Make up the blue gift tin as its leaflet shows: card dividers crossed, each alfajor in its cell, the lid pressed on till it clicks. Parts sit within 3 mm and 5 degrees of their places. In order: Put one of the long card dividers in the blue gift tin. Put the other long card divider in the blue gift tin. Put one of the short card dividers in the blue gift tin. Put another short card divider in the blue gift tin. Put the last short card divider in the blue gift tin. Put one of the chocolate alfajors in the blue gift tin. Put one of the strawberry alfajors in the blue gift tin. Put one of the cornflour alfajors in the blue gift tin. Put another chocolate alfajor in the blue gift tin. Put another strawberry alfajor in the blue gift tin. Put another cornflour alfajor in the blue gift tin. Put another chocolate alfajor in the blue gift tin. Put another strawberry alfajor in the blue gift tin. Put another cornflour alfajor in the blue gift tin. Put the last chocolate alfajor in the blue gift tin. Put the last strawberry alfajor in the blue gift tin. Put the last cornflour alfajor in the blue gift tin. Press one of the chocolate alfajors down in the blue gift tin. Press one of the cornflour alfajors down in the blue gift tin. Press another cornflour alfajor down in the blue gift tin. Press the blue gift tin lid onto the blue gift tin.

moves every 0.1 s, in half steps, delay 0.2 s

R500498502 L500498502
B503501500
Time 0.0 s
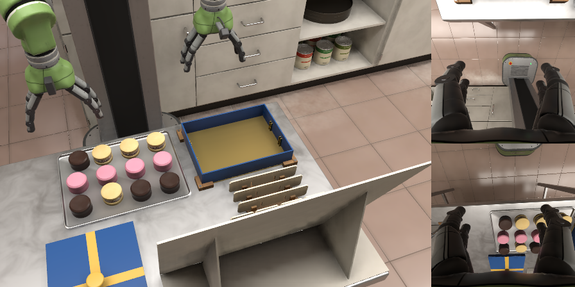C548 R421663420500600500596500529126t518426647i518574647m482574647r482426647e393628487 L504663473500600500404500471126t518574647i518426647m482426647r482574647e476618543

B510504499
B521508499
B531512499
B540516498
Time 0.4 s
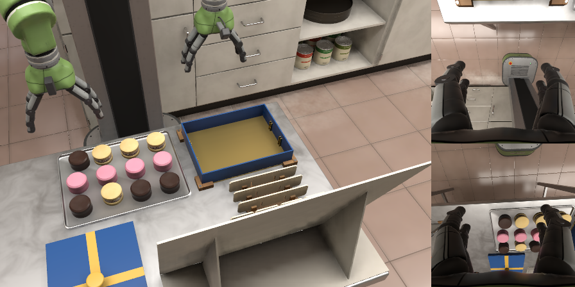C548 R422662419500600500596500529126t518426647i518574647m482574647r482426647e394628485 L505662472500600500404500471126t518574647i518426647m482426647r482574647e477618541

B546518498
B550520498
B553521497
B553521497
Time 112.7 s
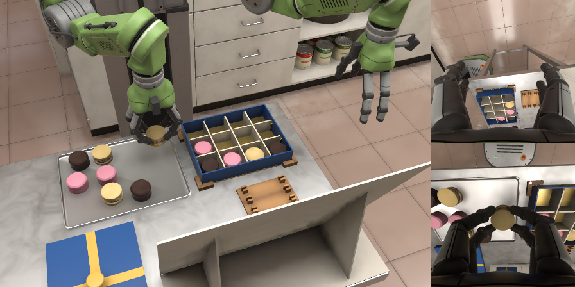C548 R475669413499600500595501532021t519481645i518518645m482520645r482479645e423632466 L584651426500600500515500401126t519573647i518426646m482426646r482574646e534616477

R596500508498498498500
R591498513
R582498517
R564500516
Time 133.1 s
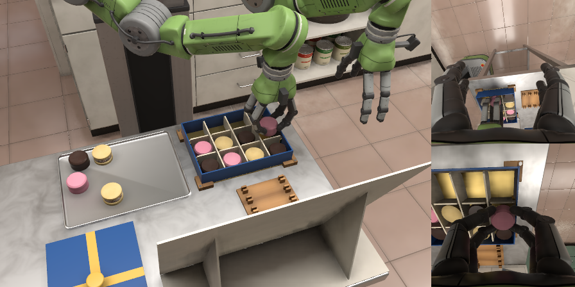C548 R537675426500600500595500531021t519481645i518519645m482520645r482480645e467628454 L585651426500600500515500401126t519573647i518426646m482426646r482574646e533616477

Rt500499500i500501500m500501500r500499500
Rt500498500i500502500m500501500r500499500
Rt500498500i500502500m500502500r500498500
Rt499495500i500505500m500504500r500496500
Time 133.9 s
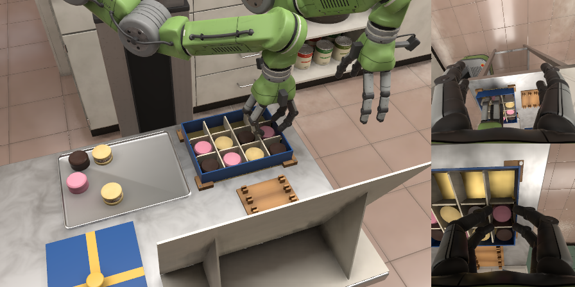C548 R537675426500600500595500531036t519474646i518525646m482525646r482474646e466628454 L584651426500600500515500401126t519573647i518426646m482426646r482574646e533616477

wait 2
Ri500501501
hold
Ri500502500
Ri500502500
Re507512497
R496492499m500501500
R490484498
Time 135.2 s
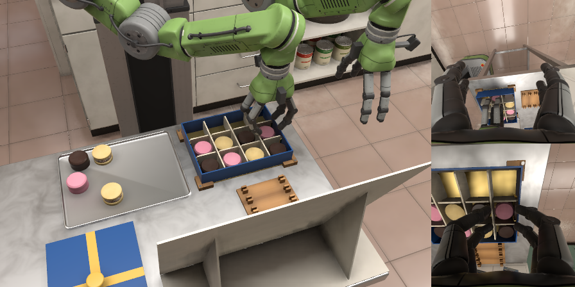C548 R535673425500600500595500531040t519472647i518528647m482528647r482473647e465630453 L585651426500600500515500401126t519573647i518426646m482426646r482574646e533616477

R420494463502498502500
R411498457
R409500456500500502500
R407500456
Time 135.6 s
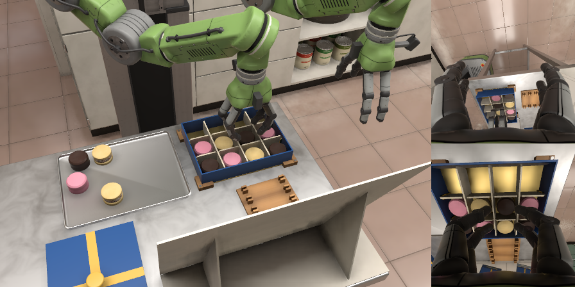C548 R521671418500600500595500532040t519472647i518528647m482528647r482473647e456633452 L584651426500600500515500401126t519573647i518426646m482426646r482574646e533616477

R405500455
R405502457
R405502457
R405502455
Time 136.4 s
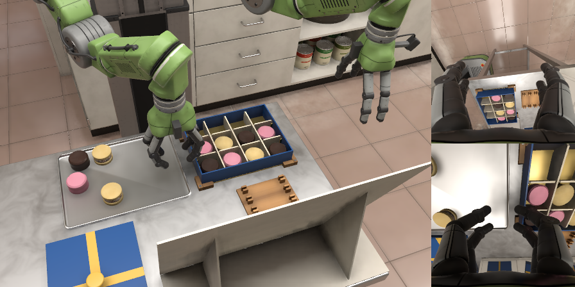C548 R481672398500600500595500532039t519472647i518528647m482528647r482473647e433636453 L584651426500600500515500401126t519573647i518426646m482426646r482574646e534616477

R411502459
R418500462
R435500470
R454500478
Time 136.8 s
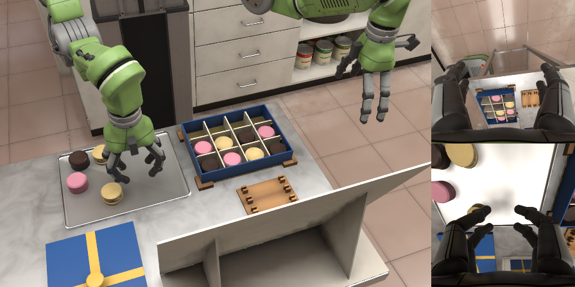C548 R462672388500600500595500532039t519472647i518528647m482528647r482473647e427636452 L584651426500600500515500401126t519573647i518426646m482426646r482574646e534616477

R468500487
R479500493
R488498498
R496498499
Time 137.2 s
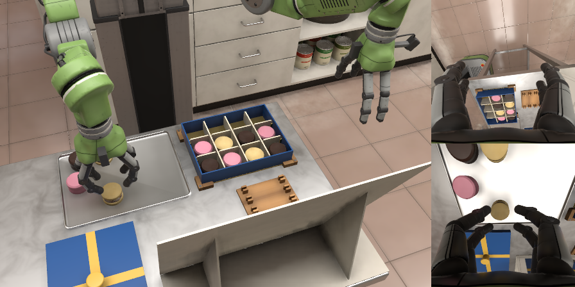C548 R451672383500600500595500532039t519472647i518528647m482527647r482473647e424635451 L584651426500600500515500401126t519573647i518426646m482426646r482574646e534616477

hold
hold
hold
R500508502
R500518502
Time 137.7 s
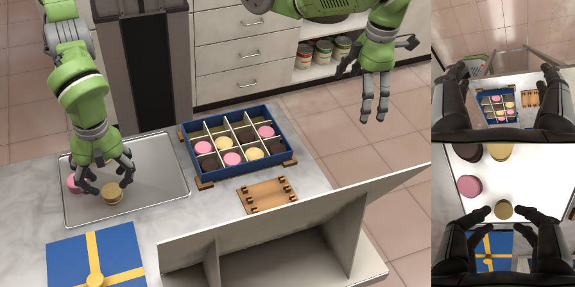C548 R450672382500600500595500532039t519472647i518528647m482527647r482473647e424635450 L584651426500600500515500401126t519573647i518426646m482426646r482574646e534616477

R500530502e497510505
R500536502
R498532502
R498522502
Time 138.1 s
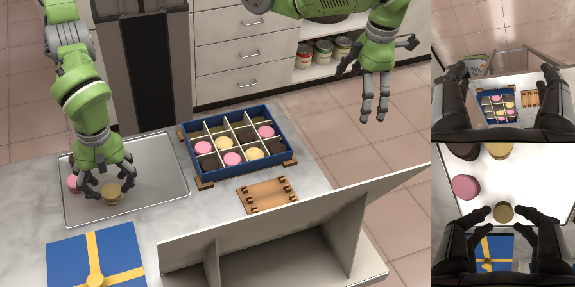C548 R450676382499600500595501532039t519472647i518528647m482527647r482473647e424637451 L584651426500600500515500401126t519573647i518426646m482426646r482574646e534616477

R500512502
hold
hold
Rt500503500i500497500m500497500r500504500
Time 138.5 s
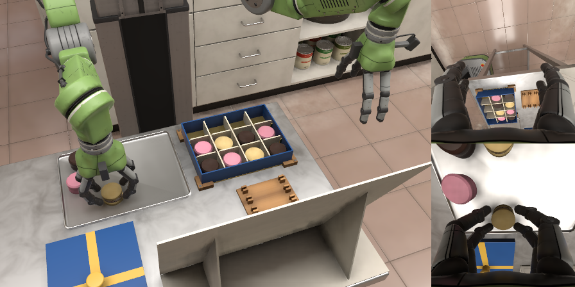C548 R450682382499600500595501532039t519472647i518528647m482527647r482473647e424639452 L584651426500600500515500401126t519573647i518426646m482426646r482574646e534616477

Rt500509500i500492500m500491500r500509500
Rt500504500i500497500m500497500r500502500
Rt500506499i500492498m500491498r500509498
Rt500511496i500484494m500484494r500517494
Rt500517494i500476491m500476491r500525490
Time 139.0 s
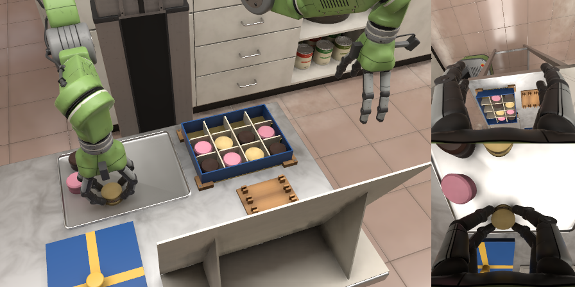C548 R450682382500600500595501532029t519478647i518523647m482522647r482478647e424639452 L584651426500600500515500401126t519573647i518426646m482426646r482574646e534616477

R498496502
R498486502
R498474502
R498456502m500480492
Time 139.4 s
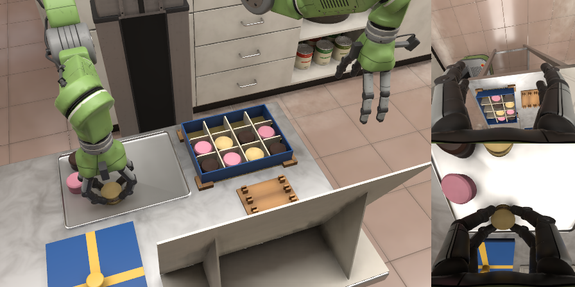C548 R450681382500600500595500532023t519481646i518520645m482519646r482480646e424639452 L584651426500600500515500401126t519573647i518426646m482426646r482574646e534616477

R498442502
R500446502
R500464502
R498482502
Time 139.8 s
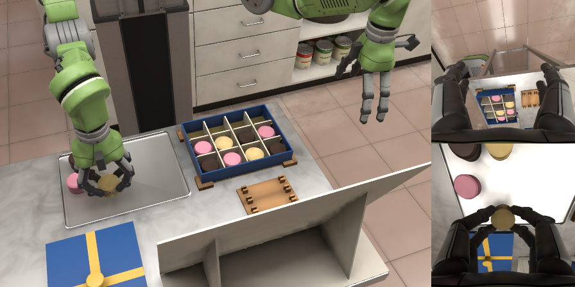C548 R450674382500600500595500532023t519481646i518520645m482519646r482480646e424635451 L584651426500600500515500401126t519573647i518426646m482426646r482574646e534616477

hold
hold
R508500510
R518500520
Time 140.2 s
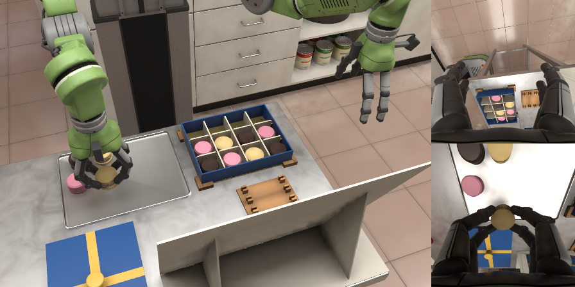C548 R450668382500600500595500532023t519481646i518520645m482519646r482480646e424632450 L584651426500600500515500401126t519573647i518426646m482426646r482574646e534616477

R532500533
R543500546
R555500559500500498500
R564502567
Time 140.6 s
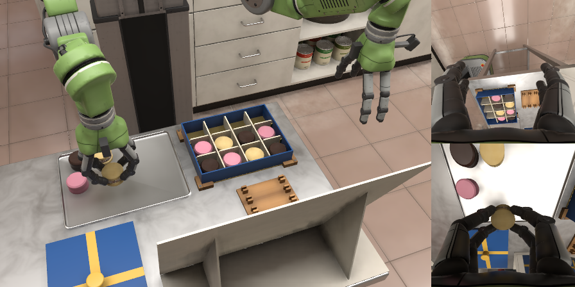C548 R454668386499600500595501532023t519481646i518520645m482519646r482480646e425632453 L584651426500600500515500401126t519573647i518426646m482426646r482574646e534616477

R571504570
R574504573
R576502575
R574502575
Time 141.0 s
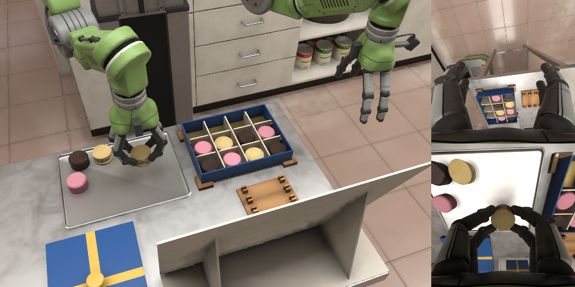C548 R467669400500600500595500532022t519481646i518520645m482519646r482481646e426634459 L584651426500600500515500401126t519573647i518426646m482426646r482574646e534616477

R571502572
R564502567
R550500554
R537498538
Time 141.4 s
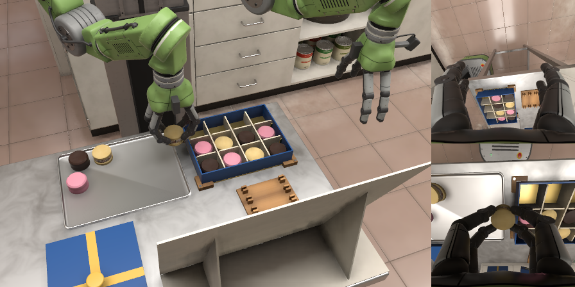C548 R484669416499600499595501532022t519481646i518519645m482519646r482481646e429635462 L584651426500600500515500401126t519573647i518426646m482426646r482574646e534616477

R525500526
R515502517
R506504509
R499508504
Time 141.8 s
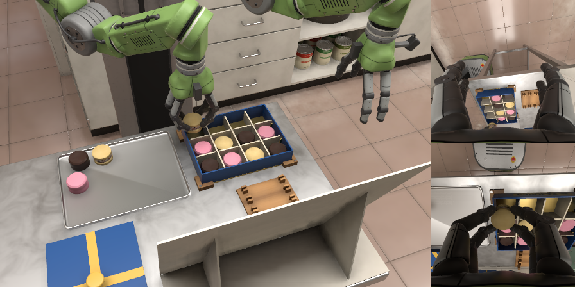C548 R493670425500600500595501532022t519481646i518519645m482519646r482481646e432635463 L585651426500600500515500401126t519573647i518426646m482426646r482574646e534616477

R498516502
R498518500500500498500
R498518502
R498514502t499510496i501484495m501485495r501517494
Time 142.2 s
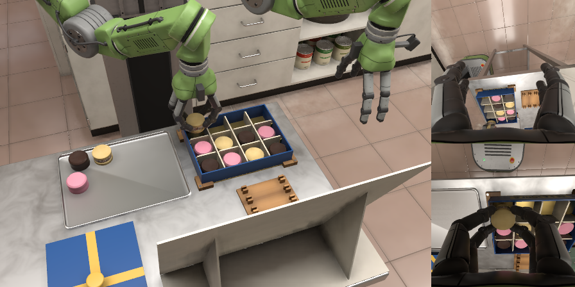C548 R494672426500600500595500532022t519481646i518519645m482519646r482481646e432637463 L584651426500600500515500401126t519573647i518426646m482426646r482574646e534616477

R498506502t500503499i500495499m500495499r500506499
Rt500499500i500501500m500501500r500499500
Rt500499500m500501500r500499500
Rt500498500i500502500m500502500r500498500
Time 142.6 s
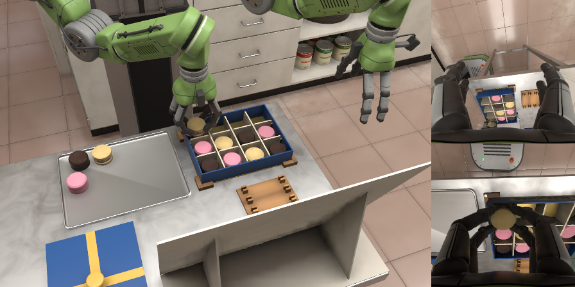C548 R494675426501600500595499532023t519481646i518520646m482519646r482480646e432639463 L584651426500600500515500401126t519573647i518426646m482426646r482574646e534616477

Rt500498500i500502500m500502500r500498500
Rt500494500i500505500m500505500r500494500
Rt499493500i500507500m500507500r500494500
Rt499495500i500505500m500505500
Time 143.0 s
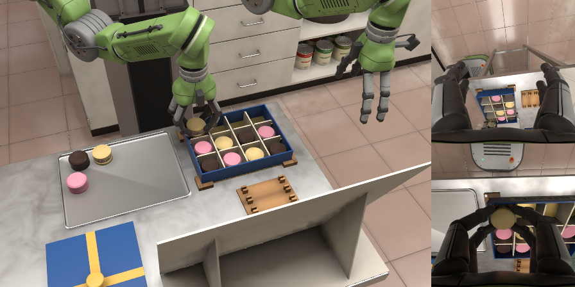C548 R494675426501600500595499532028t520478646i518522646m482522646r482478647e432639463 L584651426500600500515500401126t519573647i518426646m482426646r482574646e534616477

Ri500502500r500498500
hold
hold
Rr500498500
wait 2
R494490501
R488482498t500502500i500498500m500498500r500501500
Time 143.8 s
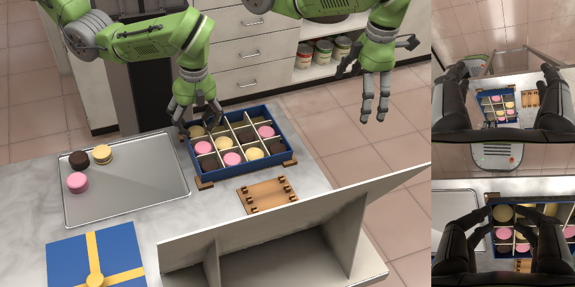C548 R494675426501600500595499532040t519472646i518528646m482528646r482473646e432639463 L584651426500600500515500401126t519573647i518426646m482426646r482574646e534616477

R471484492500500502500i500497500m500496500r500504500
R452490488t500507498i500489497m500489497r500512497
R434490484t500501500i500499500m500499500r500501500
R421490479498500502500t500505499i500493499m500493498r500507498
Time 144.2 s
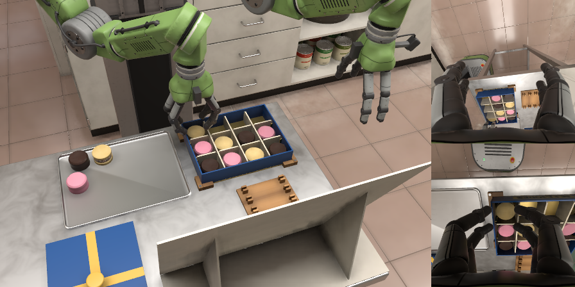C548 R491673425500600500595500532037t519473646i518527646m482526646r482473646e430638464 L585651426500600500515500401126t519573647i518426646m482426646r482574646e534616477

R407494474t500498502i500504502m500505502r500495502
R398500472499500504500t500498501
R396502472
R394502469
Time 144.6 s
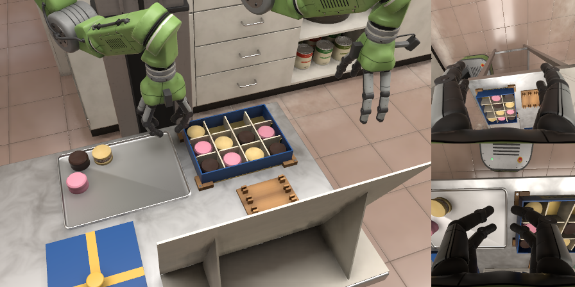C548 R475671420500600499595500532027t519478646i518521645m482520645r482479645e421636468 L584651426500600500515500401126t519573647i518426646m482426646r482574646e534616477

R394502469
R394504471499500504500i500501500
R398502472
R407500474
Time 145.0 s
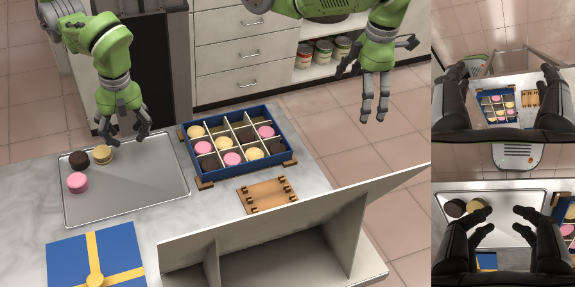C548 R452671413499600500595501532034t519475647i518525646m482525647r482475647e415635475 L584651426500600500515500401126t519573647i518426646m482426646r482574646e534616477

R425502480499500504500
R442502484
R461500490497500503500
R475500495
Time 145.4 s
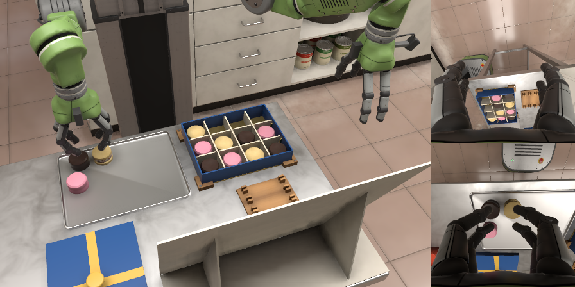C548 R434672408498600500595502532035t519474647i518525647m482525647r482475647e414634478 L584651426500600500515500401126t519573647i518426646m482426646r482574646e534616477

Re499448512
Re500448510
Re500448510
R498500500
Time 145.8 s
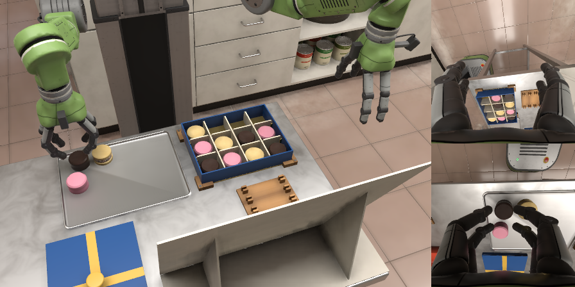C548 R427672406497600499595503532035t519474647i518525647m482525647r482475647e415634478 L584651426500600500515500401126t519573647i518426646m482426646r482574646e534616477

hold
hold
hold
R500498502500492500500
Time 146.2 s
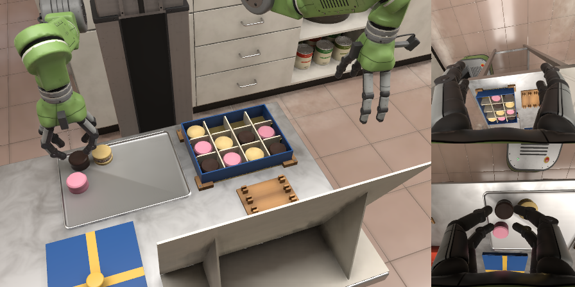C548 R427672405497600499595504532035t519474647i518525647m482525647r482475647e415634478 L584651426500600500515500401126t519573647i518426646m482426646r482574646e534616477

R500498502502484500500e500486502 Le500502500
R498500502502472500500
R498502502502460500500
R500502502502450500500
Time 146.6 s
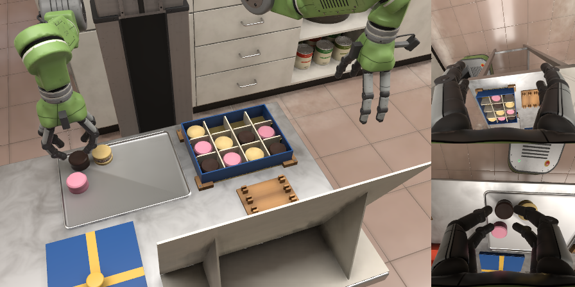C548 R427672405496600499593504537035t519474647i518525647m482525647r482475647e415633478 L584651426500600500515500401126t519573647i518426646m482426646r482574646e534616477

R500500502502442500500
R500502502502436500500
R498502502502432500500
R498500502502430500500
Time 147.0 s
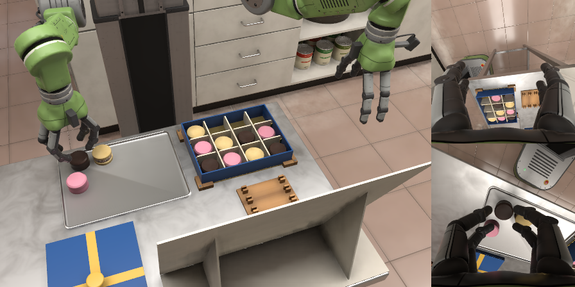C548 R427673405496600499569503572035t519474647i518525647m482525647r482475647e414631479 L584651426500600500515500401126t519573647i518426646m482426646r482574646e534616477

R500502502502432500500
R500506502502440500500
R498510502500448500500
R498520502500458500500
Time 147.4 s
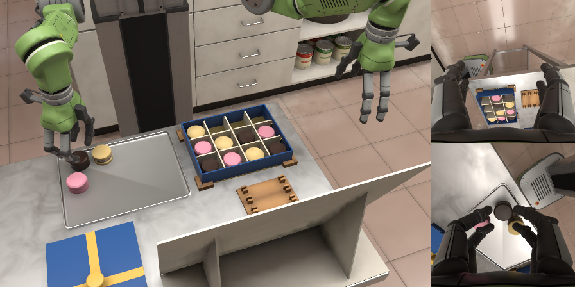C548 R427673406496600499530502595035t519474647i518526647m482525647r482475647e414628479 L584651426500600500515500401126t519573647i518426646m482426646r482574646e534616477

R498526502502470500500
R500526502500482500500
R500520502498492500500
R500516502500496500500
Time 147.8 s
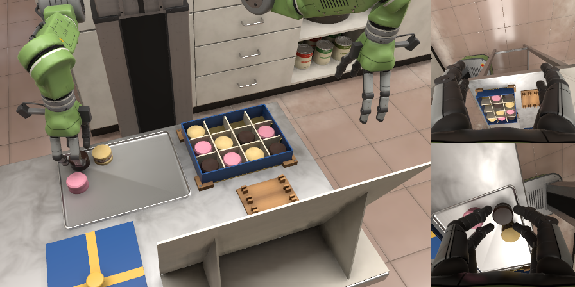C548 R427678405496600500496500600035t519474647i518526647m482525647r482475647e414629480 L584651426500600500515500401126t519573647i518426646m482426646r482574646e534616477

R498514502t500503500i500497500m500497500r500503500
Rt500505500i500495500m500495500r500505500
Rt500505500m500495500r500506500
Rt500505500i500495500m500495500r500506500
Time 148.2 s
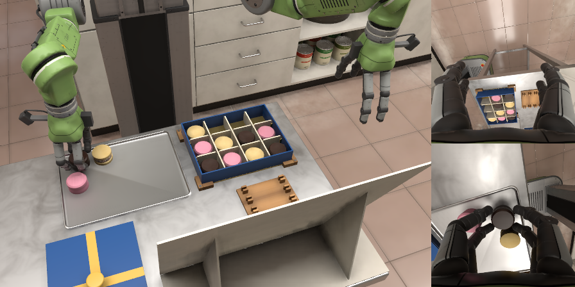C548 R427681405496600499493500600034t519475647i518525647m482525647r482475647e414630480 L584651426500600500515500401126t519573647i518426646m482426646r482574646e534616477

R500498502t499500500i500498500m500500499r500501500
R500488502t500506498i500491497m500490497r500510497
R500474502t500512496i500483494m500481493r500518493
R498454502t500517493i500477490m500474490r500525489
